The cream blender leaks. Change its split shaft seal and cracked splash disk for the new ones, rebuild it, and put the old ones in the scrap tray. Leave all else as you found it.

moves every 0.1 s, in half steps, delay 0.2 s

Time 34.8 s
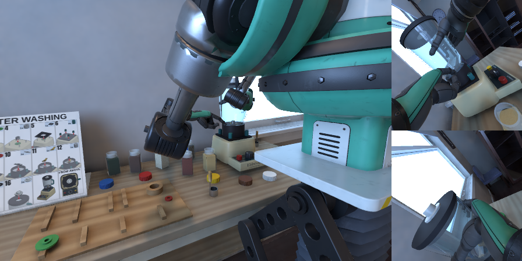C513 R539516464468513594595504532096t494480615i521619618m503613622r486612618l469605602e582449424 L514552455543587522421548462000t533422594i529389621m505459564r490462559l478463555e480527357

Li498501500
hold
Li498502501
hold
R498496503
R498494503 Li498503501
hold
R501492503 Li497503502
R501490503
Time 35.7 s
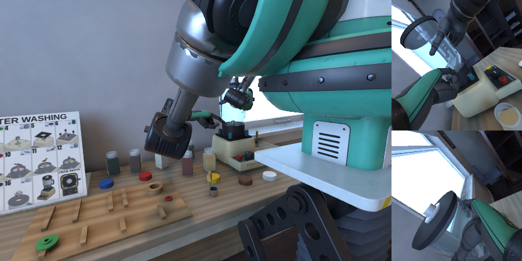C513 R539515464468513594595504532096t494480615i520619618m503613622r486612618l469606602e582449424 L514552456544587522421549462000t533422594i529389620m505459564r490462559l478463555e480528357

R499488502 Li497504502
R499486502
R501484503
R501484503
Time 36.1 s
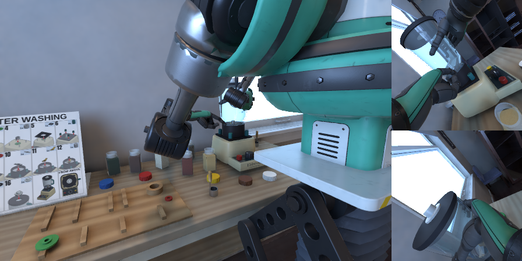C513 R539515464468513594595504532096t492480614i520619618m503614622r486613618l468606601e582449424 L514552456544587522421549462000t533422594i529389621m505459564r490462559l478463555e480528357

R502482501 Li496505502
R503482499
R503482499
R504480498 Li496506502
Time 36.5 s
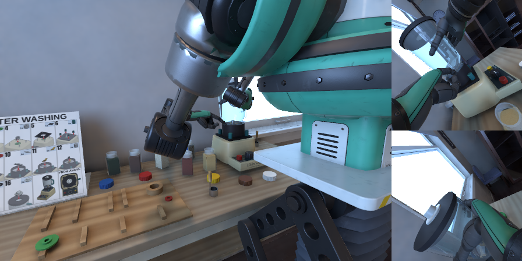C513 R538514465468513594595504532096t489481614i519619618m502614622r485613618l468607601e582448424 L513552456544587522421549462000t533422594i530389621m505459564r490462559l478463555e480528357

hold
R504498498500500500500 L503498499500500500500i495506503
Li495507503
hold
